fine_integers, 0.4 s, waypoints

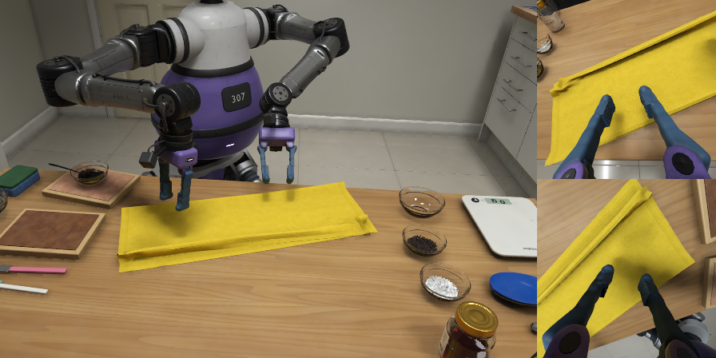R 538 -451 837, 2 -14 -99, -99 -12 0, 40. L 590 -202 819, 62 -49 -61, -62 -79 0, 40. Camera 1231 -802 1356, -64 56 -53, 65 76 2
53754,-45134,83738,22717,-20222,1618,4024,58955,-20211,81899,24462,-8413,12016,3974

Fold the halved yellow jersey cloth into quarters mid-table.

59470,-40717,83460,26830,-14979,2170,4023,53924,-27450,80941,24432,-8438,12013,3974
